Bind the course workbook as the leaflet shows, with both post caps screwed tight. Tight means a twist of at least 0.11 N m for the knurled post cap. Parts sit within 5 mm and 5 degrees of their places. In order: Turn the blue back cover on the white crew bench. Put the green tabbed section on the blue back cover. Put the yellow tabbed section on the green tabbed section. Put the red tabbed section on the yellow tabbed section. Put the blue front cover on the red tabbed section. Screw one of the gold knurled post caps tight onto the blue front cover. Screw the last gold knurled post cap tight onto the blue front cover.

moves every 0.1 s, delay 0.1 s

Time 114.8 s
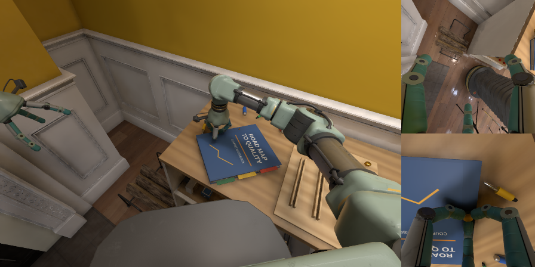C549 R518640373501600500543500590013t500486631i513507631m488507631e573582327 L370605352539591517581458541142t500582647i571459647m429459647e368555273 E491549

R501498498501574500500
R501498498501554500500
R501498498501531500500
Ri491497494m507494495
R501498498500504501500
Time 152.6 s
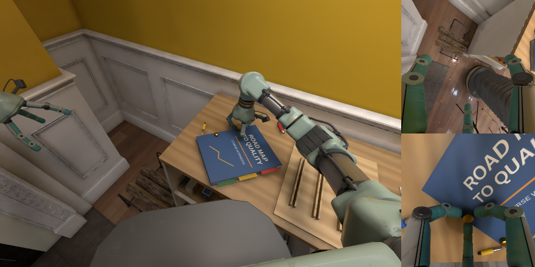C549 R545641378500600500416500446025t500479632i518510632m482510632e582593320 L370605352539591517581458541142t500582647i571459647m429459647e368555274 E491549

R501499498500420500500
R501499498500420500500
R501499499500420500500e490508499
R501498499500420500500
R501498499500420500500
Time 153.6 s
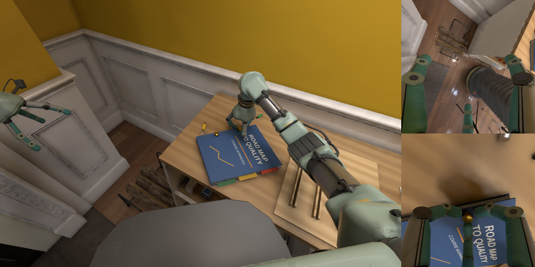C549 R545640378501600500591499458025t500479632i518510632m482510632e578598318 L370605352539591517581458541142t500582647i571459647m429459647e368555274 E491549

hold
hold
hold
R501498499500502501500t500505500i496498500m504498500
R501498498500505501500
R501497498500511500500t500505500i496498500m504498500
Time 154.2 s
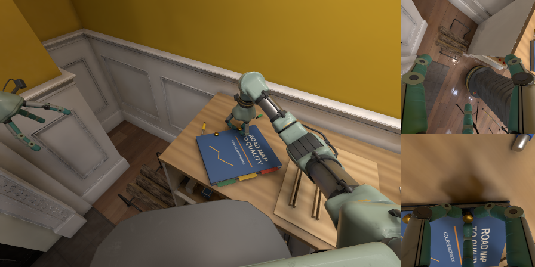C549 R545640378501600500595499469024t500480632i518510633m483510632e578598318 L370605352539591517581458541142t500582647i571459647m429459647e368555274 E491549

R501498498500519500500t500500499i499500500m501500500
R501498499500537500500t500502498i496498497m504498497
R501498499501555500500t500505497i492496495m507496495
R501498499501568500500t500504498i494497496m505497496e501495503
R500497499501574500500t500504498i494497497m505497497
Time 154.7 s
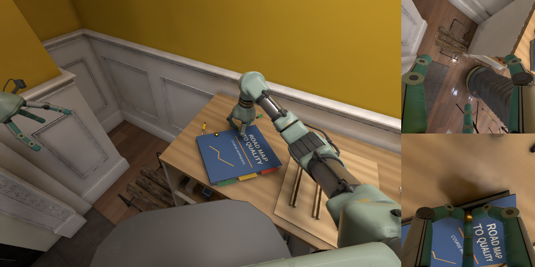C549 R545640378500600499578499438014t500484631i513507631m487508631e579597318 L370605352539591517581458541142t500582647i571459647m429459647e368555274 E491549

R500497498500577500500t500504498m506496497
R500497498500578500500t500505497i493496496m507495496
R501498499500578500500t500506496i491496494m507495495e501493503
R501498499500578500500
R501498499501578500500m507495495
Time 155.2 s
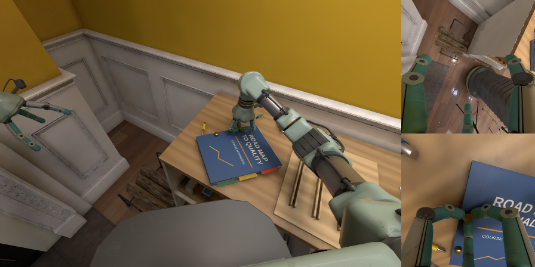C549 R545640378500600500486500401013t500485632i513507632m488507631e581595319 L370605352539591517581458541142t500582647i571459647m429459647e368555273 E491549

R501498499501578500500
R501498499501578500500
R501498498500578501500e501494503
R501498498500578501500
R501498498500578500500
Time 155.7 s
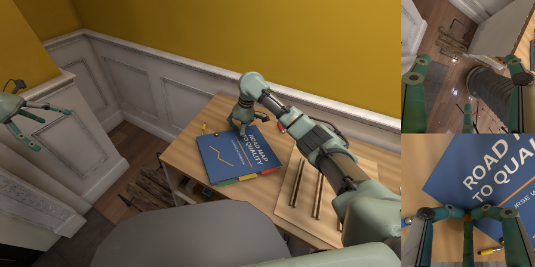C549 R545640378500600500406500466013t500485631i513507631m488507631e583592320 L370605352539591517581458541142t500582647i571459647m429459647e367555273 E491549

R501498498500578500500
R501498498500578500500
R501498498500578500500e500494503
R501498498500578500500t500506496m508494494
R501498498500578500500
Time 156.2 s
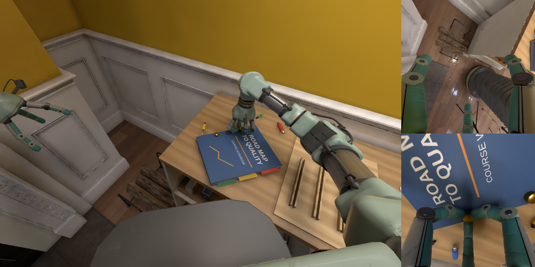C549 R544640378500600500425500566013t500485631i512507631m488508632e585589320 L370605352539591517581458541142t500582647i571459647m429459647e367555273 E491549

R501498498501578500500
R501498498501578500500
R501498498501578500500
R500498499501578501500e499494503
R500498499500578501500
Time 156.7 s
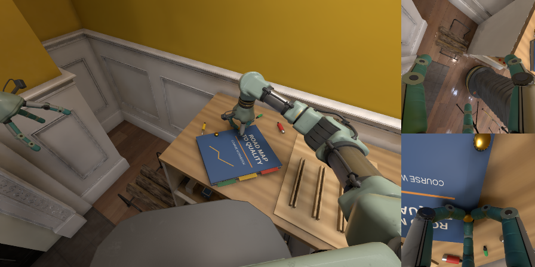C549 R545640378501600500523500597013t500485631i513507631m488508631e587585321 L370605352539591517581458541142t500582647i571459647m429459647e367555273 E491549

R501497499500578501500
R501497499500574500500
R500497499500554500500
R500497499501531500500
hold
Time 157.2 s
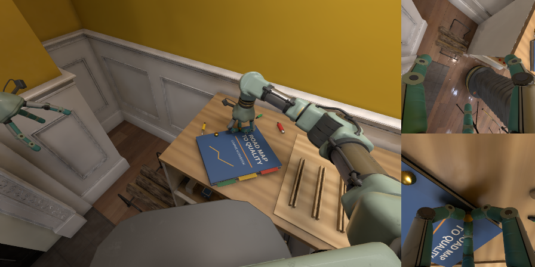C549 R544641378501600499595500532013t500485631i512507631m488507631e588582322 L370605352539591517581458541142t500582647i571459647m429459647e367555273 E491549

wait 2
R500497499500500500500
hold
R500497499500499500500t500503498i496498497m504497497
R501497499500497500500t500499500i499500500m501500500
R501497499500483500500t500498500i501501500m499501500
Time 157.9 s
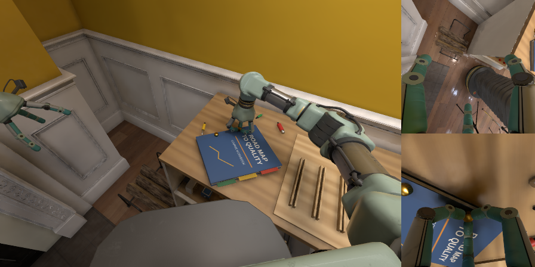C549 R544641378500600500598500522013t500485631i513507631m488507632e588582322 L370605352539591517581458541142t500582647i571459647m429459647e367555273 E491549

R500498499500460500500t500497500i502501500m498501500
R500499498500440500500t500497499i503502499m497502499e493510499
R501499498500428500500t500497500
R501500498500423500500i502501500
R502499499500421500500i502501500m498501500
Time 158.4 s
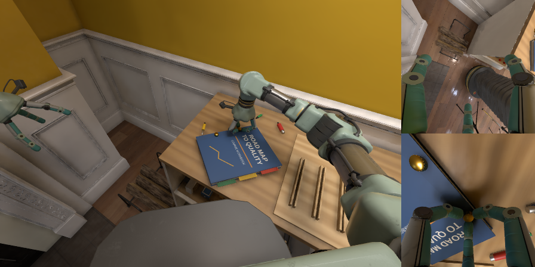C549 R544640378500600500573500569021t500481631i515509631m484510632e587584322 L370605352539591517581458541142t500582647i571459647m429459647e368555274 E491549

R501499499500420500500t500499501i502501501m498500501
R501499499500420500500e492510499
R501499499500420500500t500499501m499500501
R501499499500421500500
R501499499500421499500
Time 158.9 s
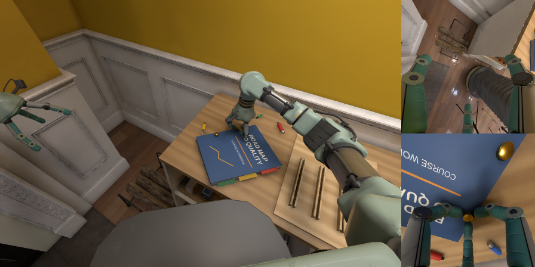C549 R544640378500600500462500592025t500479632i518511632m482510632e586588321 L370605352539591517581458541142t500582647i571459647m429459647e368555274 E491549

R501499499500421500500e490509500
R501499499500420500500
R501499498500420500500
R501499499500420500500
R500498499500420500500e490508499
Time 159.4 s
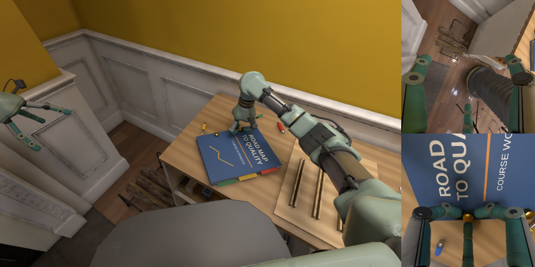C549 R545640378500600500402500519025t500479633i518511632m482510633e584591320 L370605352539591517581458541142t500582647i571459647m429459647e368555274 E491549

R501499499500420500500
R501499499500421500500
R501499499500421500500
R501498499500421500500e490508499
R501498498500420500500
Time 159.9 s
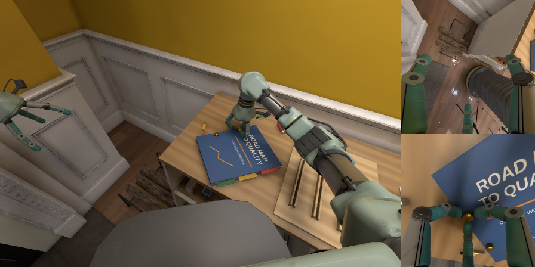C549 R545640378500600500438500421025t500479633i518511632m482510633e582593319 L370605352539591517581458541142t500582647i571459647m429459647e368555274 E491549

R501499498500420500500
R501499498500420500500
R500499499500420500500
R500499499500420500500e489508499
R501499499500421501500
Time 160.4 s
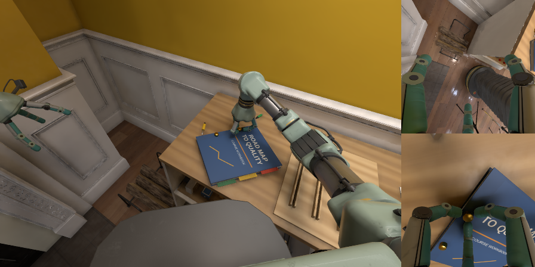C549 R545640378501600499542499409025t500479633i518511632m482510633e580596319 L370605352539591517581458541142t500582647i571459647m429459647e368555274 E491549

R501499498500434501500
R502498499500457500500
R501498499
hold
hold
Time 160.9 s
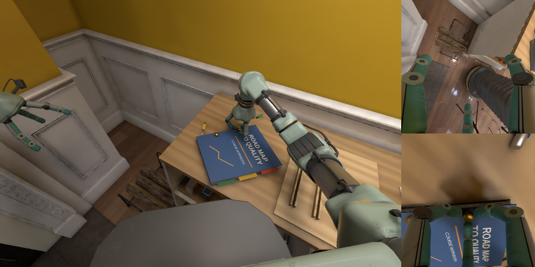C549 R544640378501600500595499468025t500479633i518511632m482510633e578598318 L370605352539591517581458541142t500582647i571459647m429459647e368555274 E491549

hold
R501498498500502500500t500505500i497498500m504498500
R501498498500505500500i496498500
R502498499500510500500t500505500i496497500m504498500
R501498499500518501500t500503500i496498500m503498500
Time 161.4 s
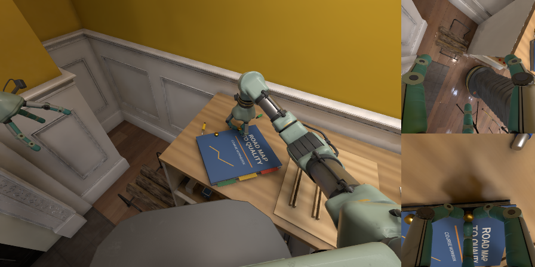C549 R545640378501600499594499466018t500483633i515509632m485509633e578598318 L370605352539591517581458541142t500582647i571459647m429459647e368555274 E491549

R501498499501537501500t500501498i497498498m503498498
R501498499501555500500t500503497i495497496m506496496e500497501
R501499499501569500500t500504497i494496495m507496495
R501498499500575500500
R501498499500577500500t500505497i492497495m507495495
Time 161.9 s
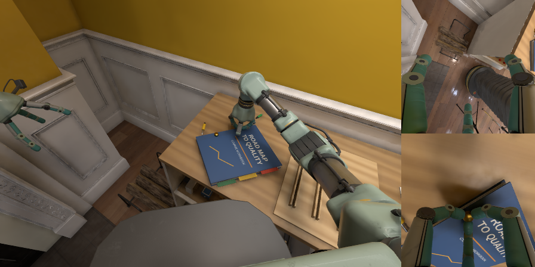C549 R545640378500600500557500418014t500485631i514507631m488508632e579597318 L370605352539591517581458541142t500582647i571459647m429459647e367555274 E491549

R501498499500578500500t500505497i491497495m508494494e502494503
R501498499500578500500t500506497
R501498499500578500500
R501498499500578500500
R501498498501578500500i491496494
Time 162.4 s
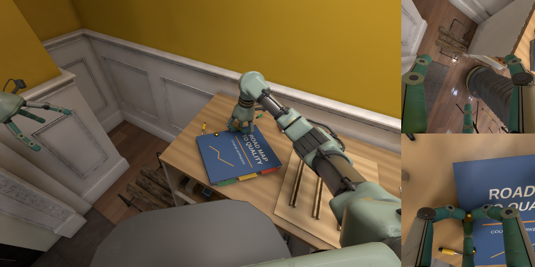C549 R545640378500600500455500411013t500486631i513507631m488507632e581594319 L370605352539591517581458541142t500582647i571459647m429459647e368555273 E491549

R501498498501578500500e501494503
R501498498501578500500
R501498499500578501500
R501498499500578501500
R501498499500578500500
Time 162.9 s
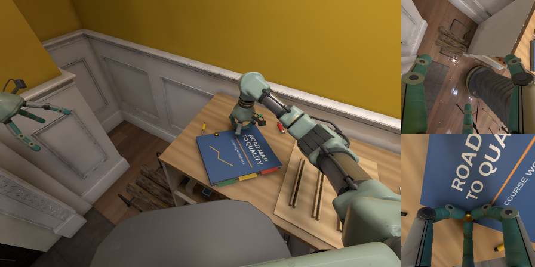C549 R545640378500600500400500508013t500486632i513507631m488507632e584591320 L370605352539591517581458541142t500582647i571459647m429459647e367555273 E491549

R501498498500578500500e500494503
R501498498500578500500
R501498498500578500500
R501498499500578500500
R500498499501578500500
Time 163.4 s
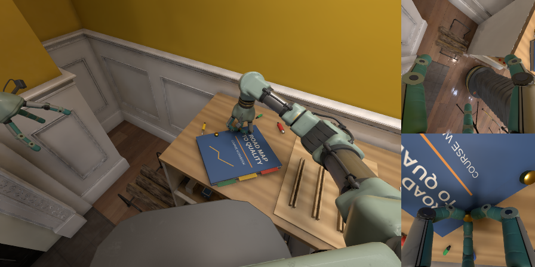C549 R545640378500600500450500586013t500486632i513507631m488507632e585588320 L370605352539591517581458541142t500582647i571459647m429459647e367555273 E491549

R500498499501578500500
R500498499501578500500i491497495e500494503
R501497499500578501500
R501497499500578501500
R501497499500578500500
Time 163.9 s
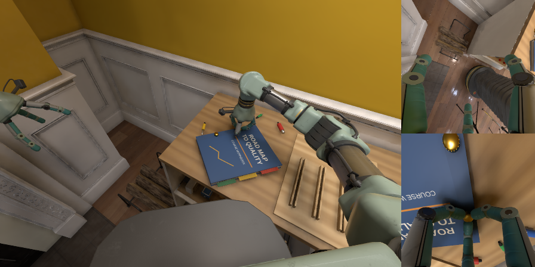C549 R544640378500600500552500585013t500486632i513507631m487507632e587585321 L370605352539591517581458541142t500582647i571459647m429459647e367555273 E491549

R501498499500574500500
R501498499501554500500
R501498499501531500500
hold
Rt500502498i495499497m504496496
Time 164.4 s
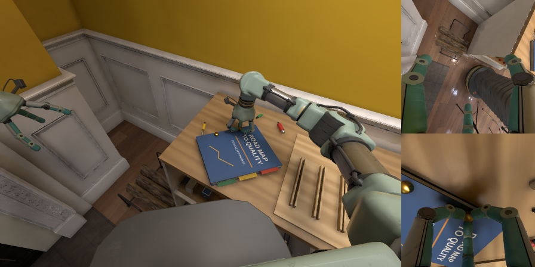C549 R544640378500600500597500524013t500486632i513507632m487507632e588582322 L370605352539591517581458541142t500582647i571459647m429459647e368555273 E491549

hold
hold
R501498499500498500500t500502499i497500498m503498498
R500498499500492500500t500501500i500499500m501500500e494504500
R501498499500472500500t500499500i501500500m499501500
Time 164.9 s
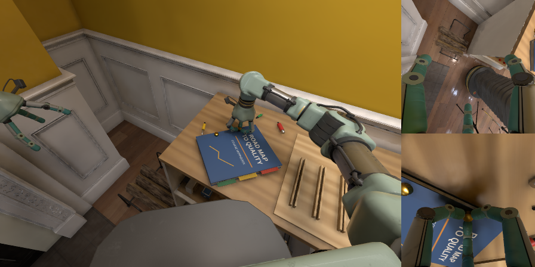C549 R545640378501600500597499523014t500485632i513508632m487507632e588581322 L370605352539591517581458541142t500582647i571459647m429459647e367555273 E491549

R501498499500450500500t500497500i503501500m498502500
R501499498500432500500t500496500i503502500m497502500
R501499498500424500500i503502500
R501499498500421500500t500498500m498502500e493511499
R501499499499421500500t500498500i502501500
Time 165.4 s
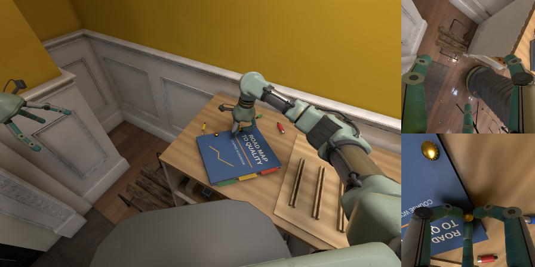C549 R544640378500600500556499583022t500481632i516509632m483509632e587584322 L370605352539591517581458541142t500582647i571459647m429459647e368555274 E491549

R501499499499421500500m499501500
R501498499500421500500
R500498499500420500500
R500499498500420500500e491510499
R501499499500420500500
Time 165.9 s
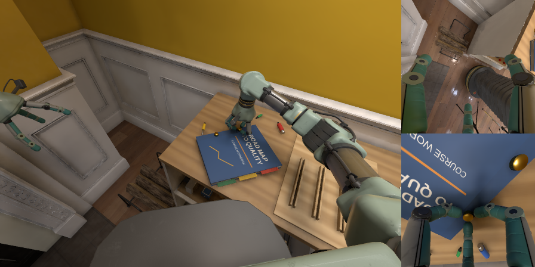C549 R544640378500600500452500588025t500479632i518510632m482510632e586587321 L370605352539591517581458541142t500582647i571459647m429459647e368555274 E491549

R501499499500421500500
R502499499500421500500
R501499499500421500500
R501498499500420500500e490509499
R501498499500420500500
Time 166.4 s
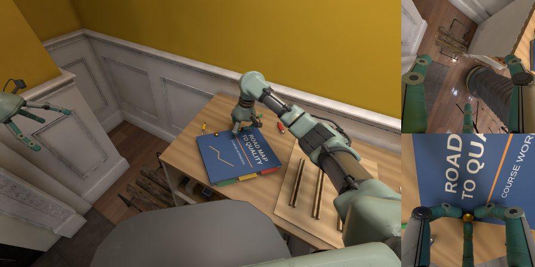C549 R545640378500600500400500497025t500479632i518510632m482510632e584590320 L370605352539591517581458541142t500582647i571459647m429459647e368555274 E491549

R501499499500420500500
R501499499500421500500
R500499499500421500500
R500498498500420500500e490509499
R500499498500420500500
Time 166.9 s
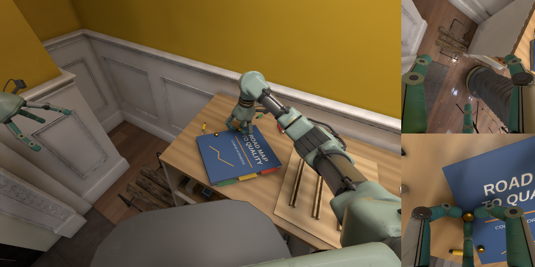C549 R545640378500600500457500410025t500479632i518510632m482510632e582593319 L370605352539591517581458541142t500582647i571459647m429459647e368555274 E491549

R501499498500420500500
R501499499500421500500
R501498499500421500500
R501498499500420500500e489507499
R501498498500424500500
